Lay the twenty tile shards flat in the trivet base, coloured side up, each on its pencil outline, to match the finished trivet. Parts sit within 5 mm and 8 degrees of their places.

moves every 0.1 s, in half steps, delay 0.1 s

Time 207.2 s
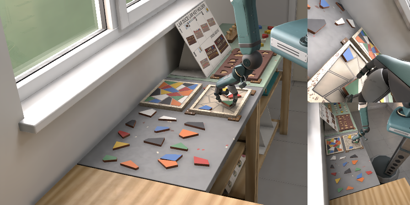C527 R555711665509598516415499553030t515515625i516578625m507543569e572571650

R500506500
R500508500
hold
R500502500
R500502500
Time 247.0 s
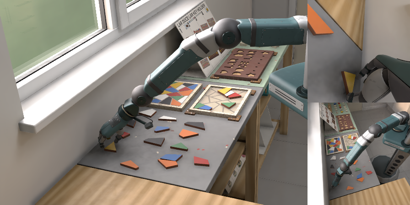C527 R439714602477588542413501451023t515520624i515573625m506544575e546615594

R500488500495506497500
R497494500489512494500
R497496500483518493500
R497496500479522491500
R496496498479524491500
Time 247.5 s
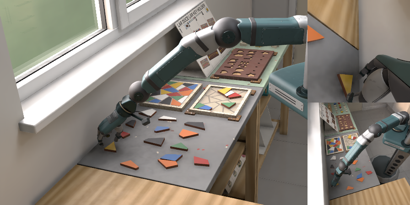C527 R439711602485592536408501460023t515520624i515573625m506544575e547614594

R496498498478526493500
R496498498478526493500
R499498498479526494500
R500498500479528497500
R497496500479528497500
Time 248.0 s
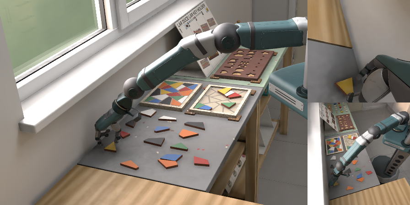C527 R438711601498598518401501483023t515520624i515573625m506544575e546619595

R499498498480528499500
R500500500479528500500
R500500500480528501500
R500500500480528501500
R500500500480528501500
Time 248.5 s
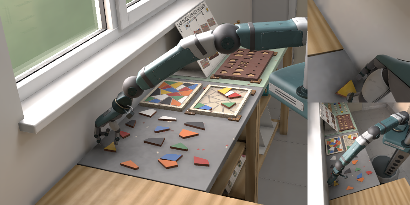C527 R438711600501600498401501510023t515520624i515573625m506544575e546620596

R500500500480528504500
R500498500480528507500
R502498499480528507500
R503500500480528507500
R503502500480526507500
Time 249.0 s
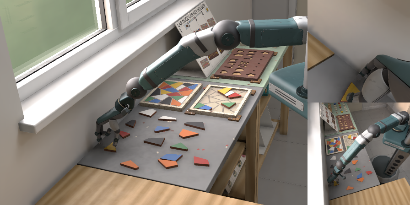C527 R438711599493598479407501536023t515520624i515573625m506544575e546617597

R502500499479526510500
R503502497479526513500
R503502497479524513500
R503502497479524513500
R503504497479522516500
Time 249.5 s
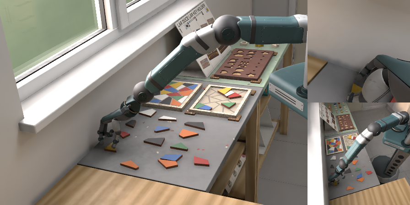C527 R438711598476590464418501557023t515520624i515573625m506544575e547613597

R503504497480520517500
R503504497483516514500
R503504497488512510500
R502502499494506505500
hold
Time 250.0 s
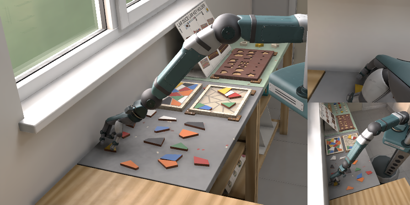C527 R438712597460580456428502569023t515520624i515573625m506544575e547612597

hold
R500504500500500500500
R500508500
R500512500
R501514502
R501510502
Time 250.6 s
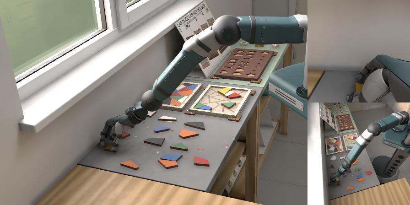C527 R438713597459580456428502569023t515520624i515573625m506544575e547614597

R500506500
R502502499503496497500
R503498497509492492500
R504496499514486488500
R506498498517482486500
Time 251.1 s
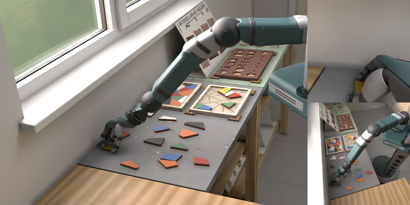C527 R438715597463582457426501567023t515520624i515573625m506544575e547615597

R507498496518480487500
R507496496518478487500
R509496498521478487500
R509498498519476489500
R509498498519476491500
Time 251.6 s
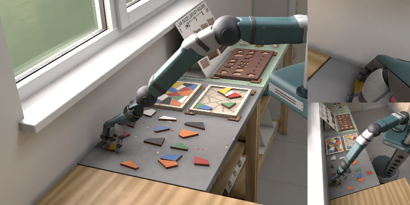C527 R441715596481593467415501552023t515520624i515573625m506544575e547613596

R511500498519476491500
R511500498519476491500
R511500498519476491500
R511500498519474494500
R513500499520474496500
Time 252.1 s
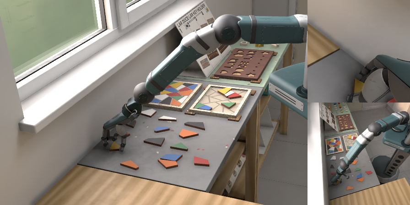C527 R444715597495598482405501531023t515520624i515573625m506544575e547612596

R511500501519474497500
R511498501519476497500
R513498502519474497500
R513498502520474499500
R513500502518474500500
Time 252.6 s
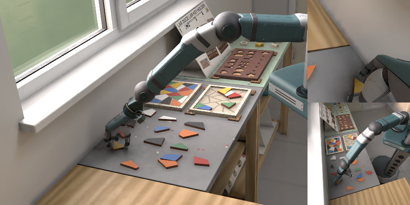C527 R447715598500600500400500507023t515520624i515573626m506544575e547610595

R513500502518476500500
R513500502518476500500
R512500505520474501500
R512500505521474503500
R512500508520476504500
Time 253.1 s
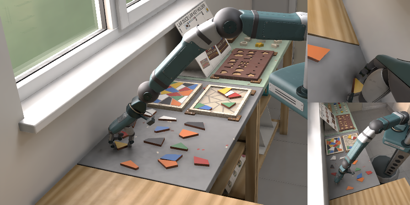C527 R451715599497598518402500483023t515520624i515573626m506544575e548606595

R512500508520476504500
R512500508521476506500
R511500506519478507500
R509500508517482507500
R507500508512486505500
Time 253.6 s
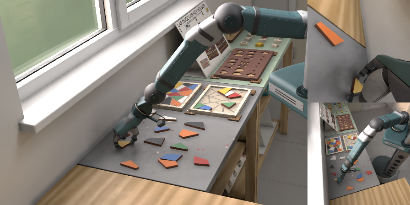C527 R453715602486593535408501461023t515520624i515573626m506544575e549603595

R505500506508492503500
R503502503504496502500
R501500502
hold
hold
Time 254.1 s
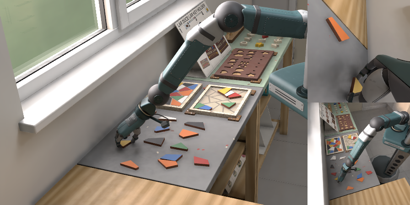C527 R454715603481590540411501454023t515520624i515573626m506544575e549602595

R500496500
R500490500t500494500i500506500
R500486500t500488500i500512500
R500486500
R498490501496504498500
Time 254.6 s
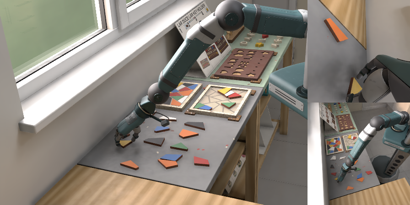C527 R454713603481590540411501455030t515516624i515578626m506544575e549600595

R497494503490512495500
R495496507485518495500
R494496508482522494500
R492496507481524493500
R492498507479526494500
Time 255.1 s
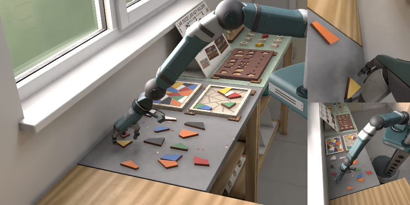C527 R453712604489594532406501466041t515508624i515585626m506544575e549600596

R494498508479526494500
R494498508480526496500
R494498508480528499500
R495498507480528499500
R495498507480528499500
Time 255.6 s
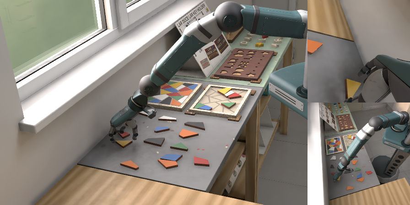C527 R452711605499599515400500490041t515508624i515585625m506544575e549603598

R495500507482528500500
R495500507481528503500
R497500508481528503500
R498500507481526503500
R498502507481526506500
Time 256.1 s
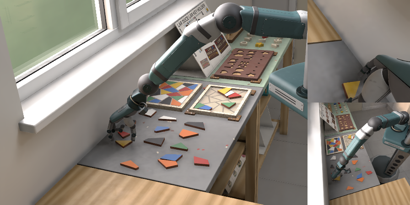C527 R450711606500600496401501517041t515508624i515585625m506544575e549604599

R498502507481528506500
R497502508480528507500
R498502507481526509500
R498502507484524509500
R498500507485520507500
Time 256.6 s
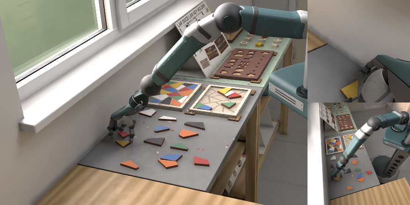C527 R449712607491597479409500541041t515508624i515585625m506544575e549604601

R500502506490514506500
hold
R501500502498502501500
hold
hold
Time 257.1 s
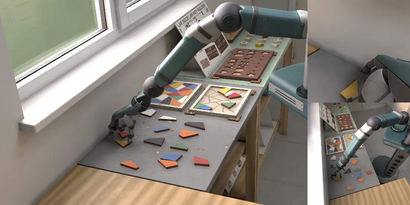C527 R449712608484595473414500551041t515508624i515585625m506544575e549604601

R500500500
R500504500
R497508500502498499500
R498508501
R500508500
R500506500
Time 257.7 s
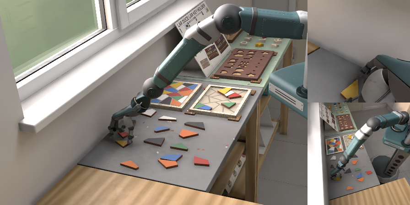C527 R448713608485595473414500550041t515508624i515585625m506544575e549606601

R500506500
R500506500
hold
R503502500
R503502500
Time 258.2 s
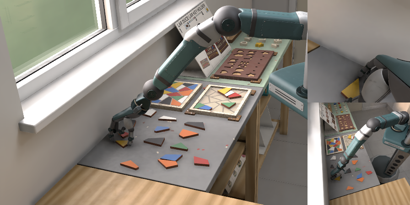C527 R448715608484595473414500550041t515508624i515585625m506544575e548607601

R500502500
hold
R500500500
hold
Rt500501500
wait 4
R501500502t500506500i500495500
Rt500505500
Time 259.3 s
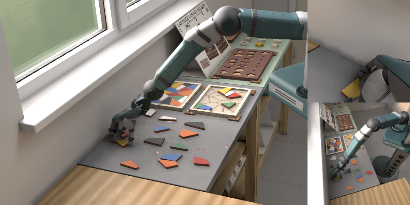C527 R449715608485595473414500550041t515508624i515585625m506544575e548607601

Rt500505500
Rt500504500i500495500
Rt500499500i500495500
Rt500501500i500498500m500500499
Rt500503500i501498500m500500497
Rt500505500i501498500
Rm500500497
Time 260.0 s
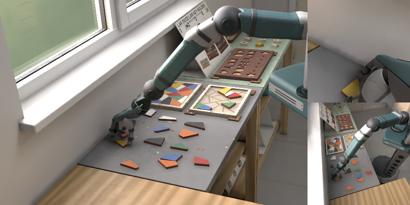C527 R449715608485595473414500551035t515511624i515579626m506544573e548607601

Rm500500497
Ri500497500
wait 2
R498498501
R498496501
R500496500
R503494500
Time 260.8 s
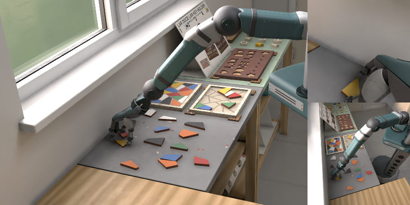C527 R448715608484595473414500551035t515512624i515580626m506544569e548607601

hold
hold
hold
R498492501
R498486501
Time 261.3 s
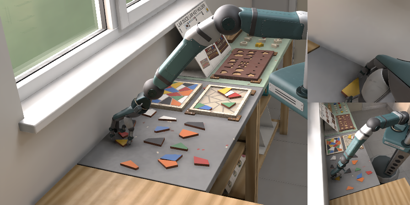C527 R449714608484595473414500551035t515512624i515580626m506544569e548606601

R504482502
R511480506500502500500
R517480514
R521482519500504500500
R530488522500504500500
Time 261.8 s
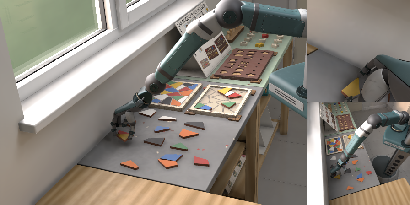C527 R451709611484595474414500552035t515512624i515580626m506544569e550601602

R535490525500504500500
R539492530500506500500
R542496533500506497500
R544496536500506497500
R547496539502506499500
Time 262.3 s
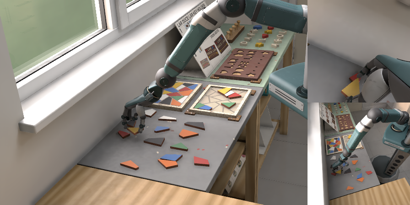C527 R461707618483595475417500556035t515512624i515580626m506544569e553593606

R547498539502508499500
R547498539500508500500
R550498539502508499500
R550498539502508499500
R548500537500508497500
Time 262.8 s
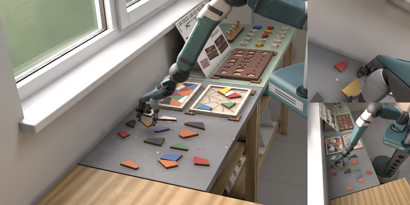C527 R474706629481595477421500562034t515512624i515580626m506544569e557586611

R547498539502508499500
R548498537502508499500
R547498539500510500500t501504500
R548500537499510498500
R550500539500508497500
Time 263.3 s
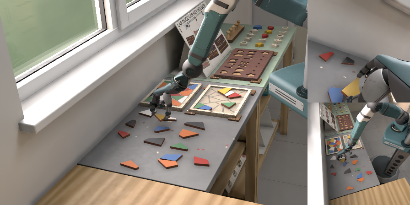C527 R487706639480596478427500568034t515512624i515580626m506544569e562581616

R548500540502508499500
R548500540500510500500
R548500540500510500500
R548500537502510499500
R550500539500510497500
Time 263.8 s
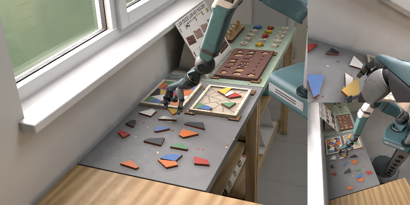C527 R500706649479596481433500574034t516512625i515580626m506544569e567578622

R548500540502510499500
R548500540500510500500
R550500539500512500500
R550498539500512500500
R550500539500512497500
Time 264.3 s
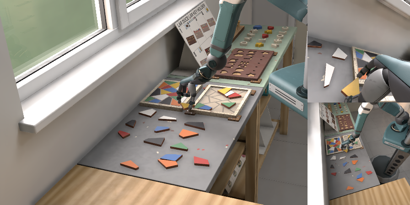C527 R513706659477596483441500581034t516512625i515580626m506544569e572575628

R550500539500510497500
R550500539502512499500
R548500540500512500500
R548500540502512499500
R547500539502512499500
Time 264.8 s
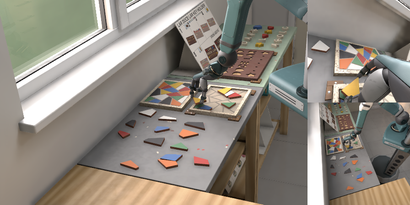C527 R526706670477596486451500587034t516512625i515580626m506544569e578574634

R544502536499512498500
R542502533499510498500
R537502531502508499500
R535502528502508499500
R532504525500508500500
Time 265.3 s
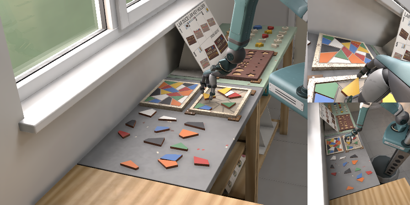C527 R537707679476596489459500591034t516512625i515580626m506544569e583573639

R525504520500508500500
R523506517500506500500
R515508511
R508510506500502500500
hold
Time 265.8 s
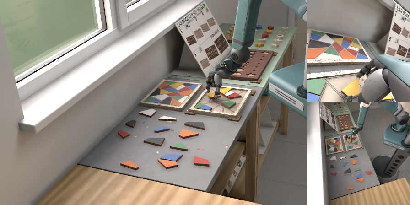C527 R543708683476596490464501593034t516512625i515580626m506544569e586574643

R501502502
hold
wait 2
R501504502
R503508503503500500500
R501510502
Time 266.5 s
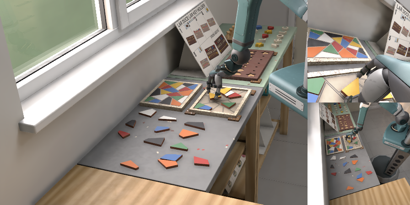C527 R543710683476596490464500593034t516512625i515580626m506544569e586575644

R500510500
R500506500500500500500
R500506500
R500506500
hold
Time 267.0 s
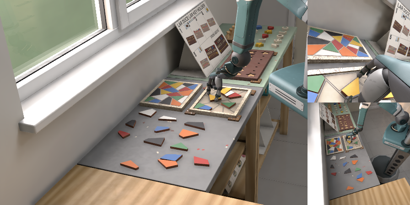C527 R543712683475596491464500593034t516512625i515580626m506544569e585577645

R502502499
R502502499
R500502500
R500502500
R500502500
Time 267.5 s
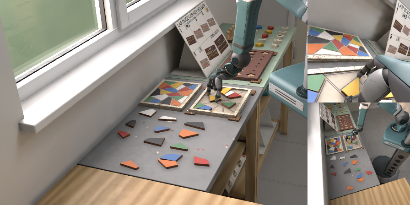C527 R543713683475596491464500593034t516512625i515580626m506544569e585578645

R500500500
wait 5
Rt500503500
Rt500501500i500499500
Rt500499500i500501500
Rt500497500i500503500
Rt500497500i500503500
hold
Rt500498500
hold
hold
R501496502
R500492500
R500484500t500501500i500501500m500500502
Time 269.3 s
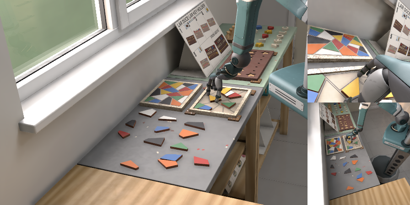C527 R543712683475597491464500593040t516509625i515583626m506544569e585578645

R502478499m500500503
R500474500t499501500m500500504
R500474500
R500480500
R500488500m500500501
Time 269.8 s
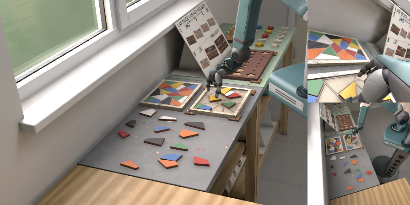C527 R543707683475596491464500593039t515509625i515584626m506544573e587573642

hold
hold
R489498494500498500500t500502500i500498500
R476496484500494500500t500504500i500497500
R459496474500492503500t501515499i501486499m500500498
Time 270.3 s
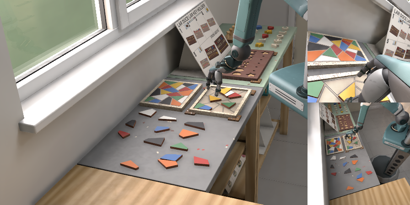C527 R542705683475596491464500593039t515510625i515584626m506544574e587572641

R447498466498492504500t500505500i500495500m499500500
R435498456498490507500t500498500i500502500m500500501
R424498449498488507500
R417498447497488508500
R416500446497490508500
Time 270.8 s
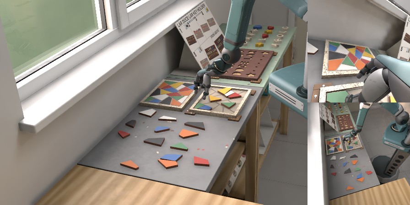C527 R527704673472595487455499589032t515514625i515580626m506544574e580573636

R415500444495490510500
R413498443495490510500
R415498444497490508500
R415500444495490507500
R415502444494492508500
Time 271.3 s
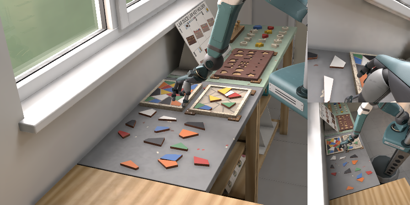C527 R504704659467592481447499585035t515512624i515581626m506544575e570577627

R415502444494492508500
R416502446494492508500
R416502446494492508500
R417502444494494508500
R417502444494494508500
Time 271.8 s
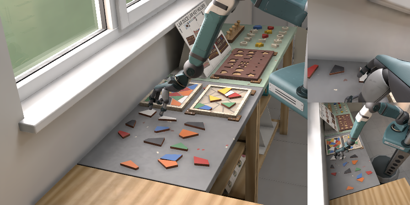C527 R480705644463589473441500581035t515512624i515581626m506544575e561584619

R419506446494494508500
R423510448494496508500
R431514454495496507500
R446520462495496504500
R468526478
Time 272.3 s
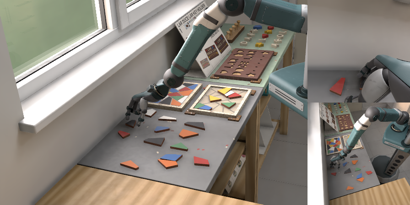C527 R459707629459585467437500578035t515512624i515581626m506544575e554595612

R486528491
R496518495501498502500
hold
hold
hold
